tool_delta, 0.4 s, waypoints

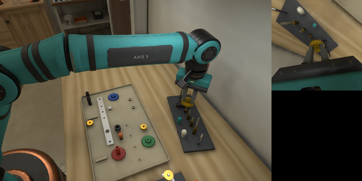R 183 489 463, 0 100 0, -88 0 47, 22. Camera 1381, -3 69 73, 100 4 0

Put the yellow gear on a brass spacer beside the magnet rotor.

R499498503500501501478
